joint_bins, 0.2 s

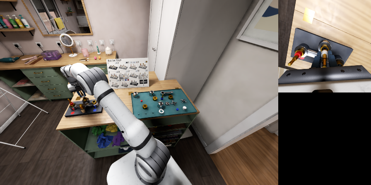R joints -19 49 61 0 71 15, 710 219 114, -1 -1 -100, 7 -100 1, 21. Torso joints 480. Base. Head -31 43. Camera -5 107 657, 63 -38 -68, -51 -86 0

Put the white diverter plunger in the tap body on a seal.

128 130 129 128 124 128 29 128 128 128 128 128 128
